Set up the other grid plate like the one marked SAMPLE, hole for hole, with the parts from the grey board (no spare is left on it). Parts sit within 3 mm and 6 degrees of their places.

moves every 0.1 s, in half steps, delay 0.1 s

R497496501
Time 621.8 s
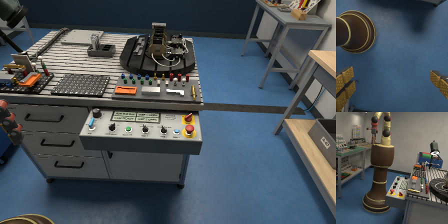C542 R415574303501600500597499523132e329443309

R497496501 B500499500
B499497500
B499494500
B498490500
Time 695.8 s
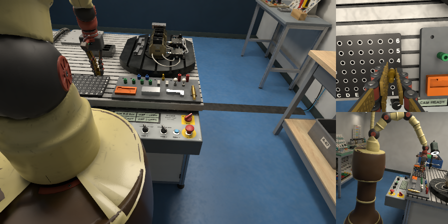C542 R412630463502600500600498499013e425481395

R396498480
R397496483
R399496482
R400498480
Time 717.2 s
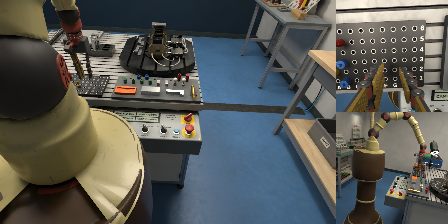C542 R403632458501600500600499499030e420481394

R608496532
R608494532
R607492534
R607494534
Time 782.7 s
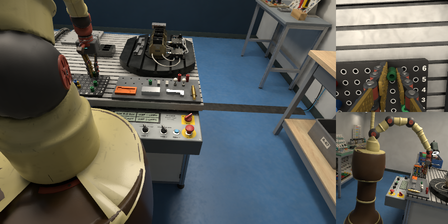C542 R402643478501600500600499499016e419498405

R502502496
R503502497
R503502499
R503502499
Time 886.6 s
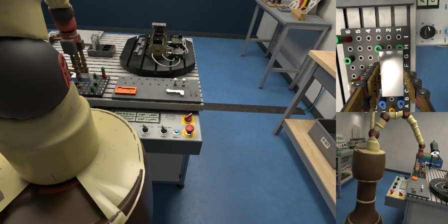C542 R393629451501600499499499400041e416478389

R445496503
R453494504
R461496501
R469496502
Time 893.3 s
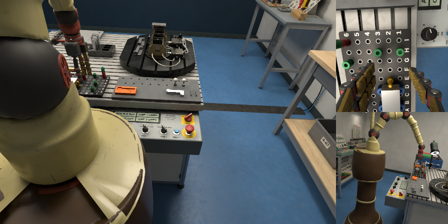C542 R401631451499600499499499400065e420478389

R610498490
R610500490
R602500489
R593500489
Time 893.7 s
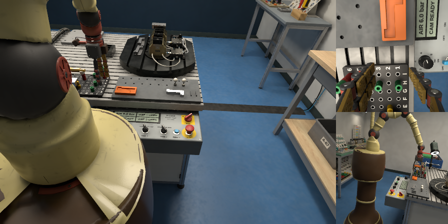C542 R423631449499600499499499400065e432476389

R580498490
R570496493
R558496492
R548496494
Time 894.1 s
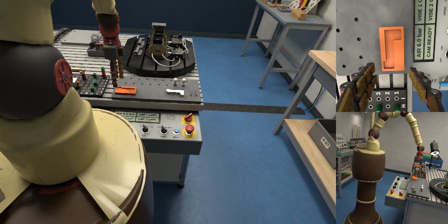C542 R440631448499600499499499400065e442475389

R535502495
R521510496
R508514497
R501514498
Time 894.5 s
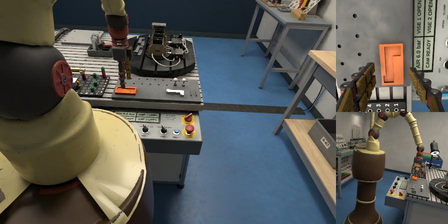C542 R447632447499600499499499400065e446476389

R498512499
R500510496
R502508496
R502506496
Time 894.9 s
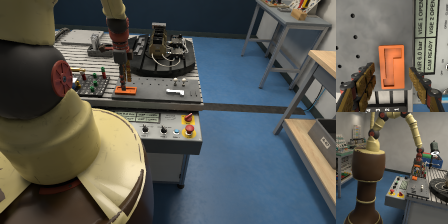C542 R448636447500600499499499400065e446478391

R499504497
R499500497
hold
hold
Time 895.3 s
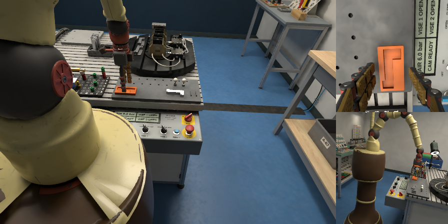C542 R448637447500600499499499400065e446479391

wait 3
R498498499
hold
hold
R499496497
hold
hold
R501500498
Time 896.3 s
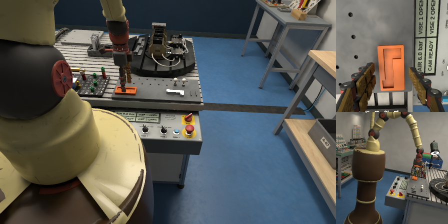C542 R447637447500600499499499400065e446479391

R500504500
R498510499
R499514497
R500516496
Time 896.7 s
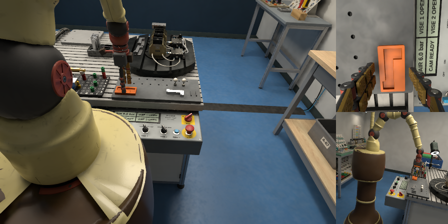C542 R447639447500600499499499400065e446480392

R501514498
R501510498
R501508498
R499506497
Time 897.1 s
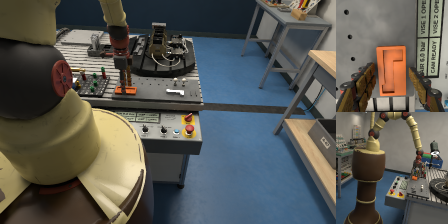C542 R447642447500600499499499400065e446482394

R498504499
R498502499
hold
hold
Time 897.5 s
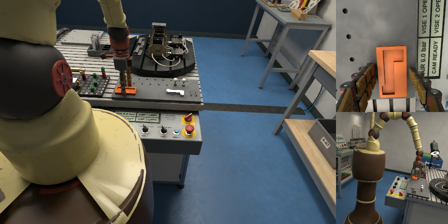C542 R447644447500600499499499400065e446484395

R501498498
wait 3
R499496497500502500460
R499496497500502500460
R499496497500500500460
hold
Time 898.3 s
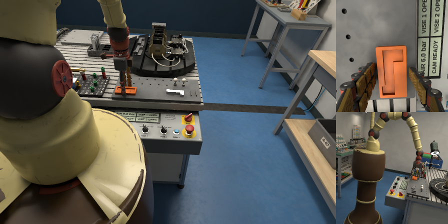C542 R447644447500600499498499400065e446484395

R501498498500500500460
R501498498500500500460
R501498498500500500490
R501498498500500500490
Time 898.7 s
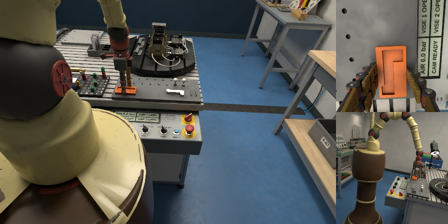C542 R447644447500600499499499400053e446484395

R501498498500500500490
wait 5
R501490498
R501482498
R501468498
R500456496
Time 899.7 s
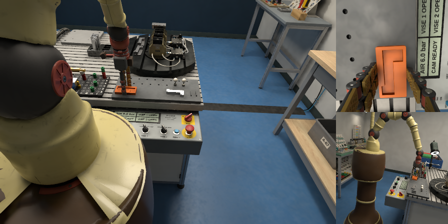C542 R447643447500600499499499400053e446483394

R498446495501498498500
R493448495500494500500
R483462499500484500500
R475480498498472499500
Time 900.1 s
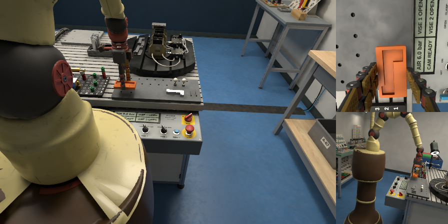C542 R447634447500600500501500400053e445476390

R469492502498464499500
R466496503500462500500
R466496503500462500500
R466496503502462501500
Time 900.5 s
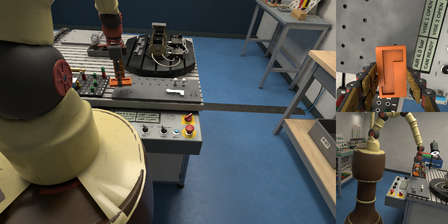C542 R441631447501600499523499403053e442475389

R468496504501460503500
R468498504499460502500
R466496503500462500500
R464496504500462500500
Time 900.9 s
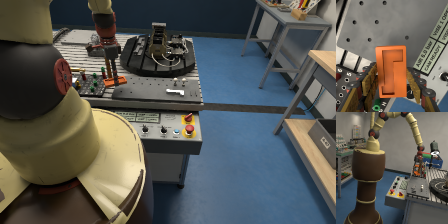C542 R435632448500600499548499413053e438476389

R464496502500462500500
R464496502500460500500
R466498503502462501500
R466498503501462503500
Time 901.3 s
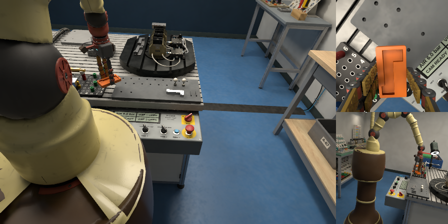C542 R428631449501600499570498429053e434476390

R466498503499462502500
R466496503500460500500
R464496502500460500500
R465494501500462500500
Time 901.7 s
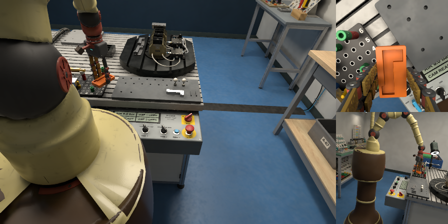C542 R421632451501600499587499450053e430477390

R467494501500464500500
R470496500500466500500
R474498500499468502500
R478498500499472502500
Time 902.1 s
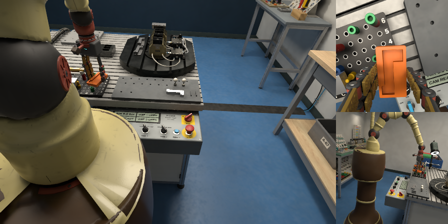C542 R414631452502600500597498474053e426478390

R482496501501478503500
R487496501502482501500
R488496502500486500500
R491496501500488500500
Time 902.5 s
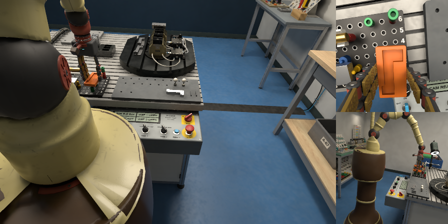C542 R410632452501600500600499491053e424478390

R493496501500490500500
R496498498500492500500
R499502497
R501504498
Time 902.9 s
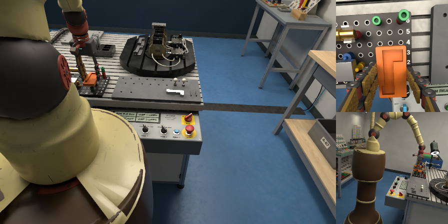C542 R408632453502600500600498498053e423479391

R503506499
R503504499
R503502497
hold
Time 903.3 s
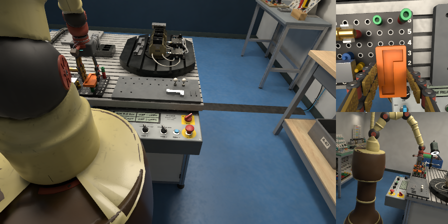C542 R408633453502600499600498499053e422480391

R503498497
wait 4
R503496497
hold
hold
hold
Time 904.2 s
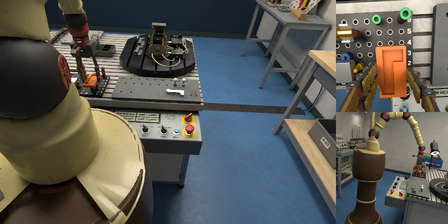C542 R408634453502600499600498499053e423480391

R503498499
R502500501
R502502501
R503502499
R503500497502498501500
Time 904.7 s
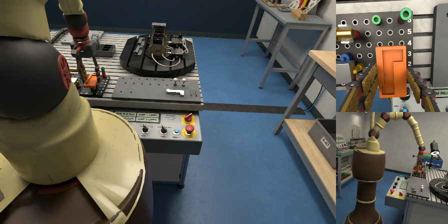C542 R408635453502600499600498499053e422481392

R503500497
R503502499
R503504499
R503502499
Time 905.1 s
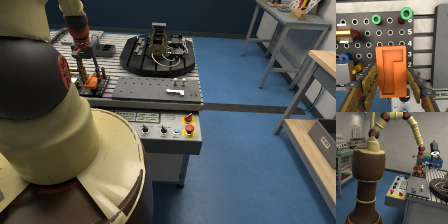C542 R408636453501600500600499500053e422481392

R501500498
R502502496
R502502496
R503502499
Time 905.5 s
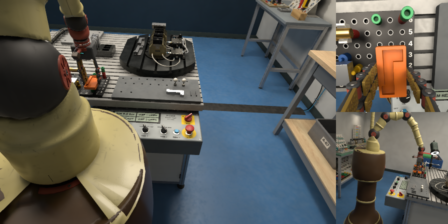C542 R408637453501600500600499500053e422482393

R503502499
R503502499
R503502499
R503500499
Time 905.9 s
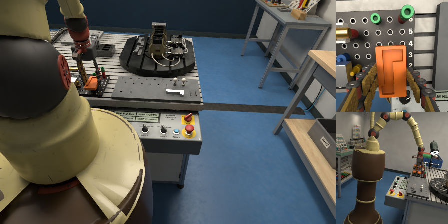C542 R408638453501600500600499500053e422483393

hold
hold
R503500499500500500515
R503500499500500500511
hold
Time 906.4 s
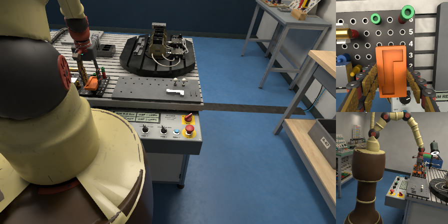C542 R408638453501600500600499500053e422483393

hold
hold
hold
hold
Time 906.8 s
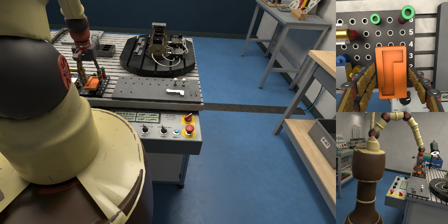C542 R408638453501600500600499500064e422483394

hold
hold
R502490496
R502482496
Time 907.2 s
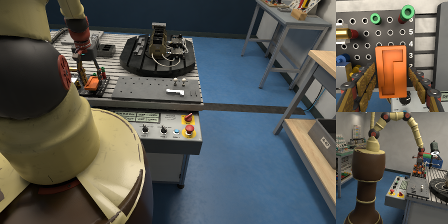C542 R408638453501600500600499500064e422483394

R503470497500502500500
R510466498500504500500
R529472497500512500500
R552486496500520500500
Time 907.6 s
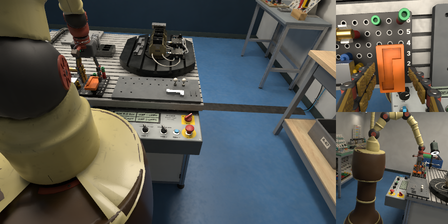C542 R409633453501600500600499498064e423480391

R571494495500528500500
R580496495500534500500
R586498492500538500500
R588500491500538500500
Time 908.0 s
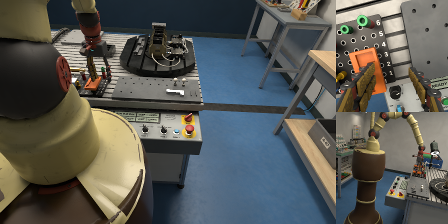C542 R423632452501600500597499477064e430478391

R589498494500538500500
R589496494500538500500
R589496494501538498500
R587498493501538498500
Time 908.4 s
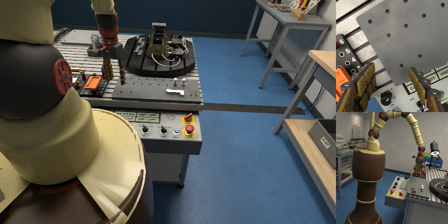C542 R440633451500600499588500452064e440477391

R587498493501538498500
R587496495500538500500
R585496494500536500500
R585496494499536497500
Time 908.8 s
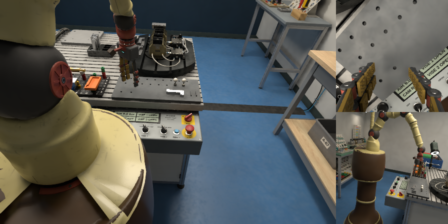C542 R457633450500600500572500431064e450477390

R586498492499538497500
R587496493501538498500
R586496492500538500500
R586496492501538498500
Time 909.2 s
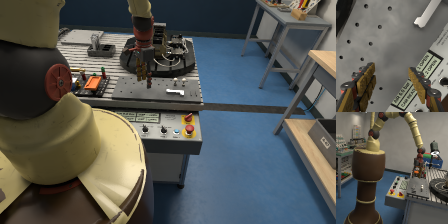C542 R475633449500600499552499414064e460478390

R584498490501538498500
R584498490501538498500
R580496490498534499500
R574494494499532497500
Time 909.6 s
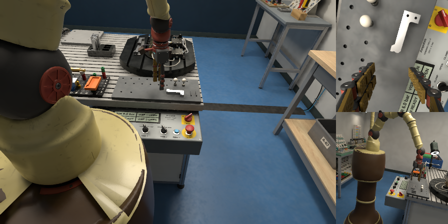C542 R492633448499600499527500404064e469479389

R563494494501528498500
R552494496501524498500
R543494496501520498500
R535496495501516498500
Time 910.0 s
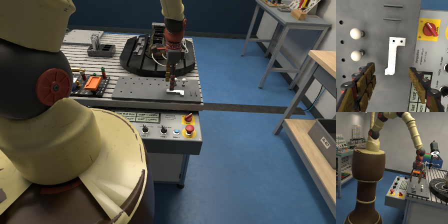C542 R504632447499600499509499400064e477481388

R528498494500514500500
R521500496500510500500
R513506499500506500500
R507510499
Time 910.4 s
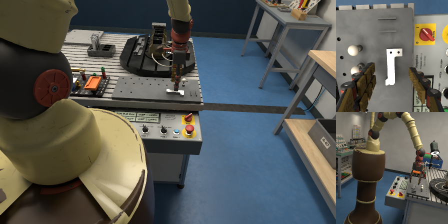C542 R510633447499600499500499400064e480482388

R501510498
R499508497501500498500
R497508497
R497506497
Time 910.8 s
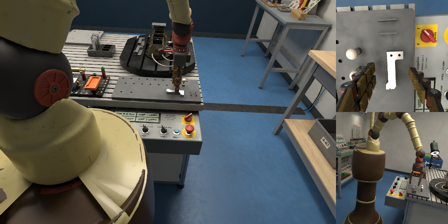C542 R510636447500600499499499400064e481484389

R497504497
hold
R499500497
hold
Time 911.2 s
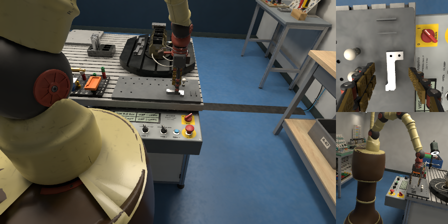C542 R510637447500600499499499400064e481485389

hold
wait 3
R494496498
R494494498
hold
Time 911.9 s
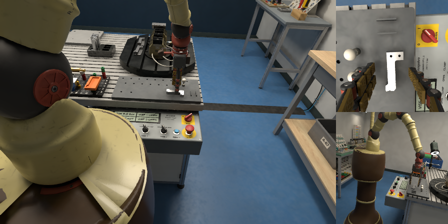C542 R510637447500600499499499400064e481485389

R497496497
hold
hold
R505496498500500500466
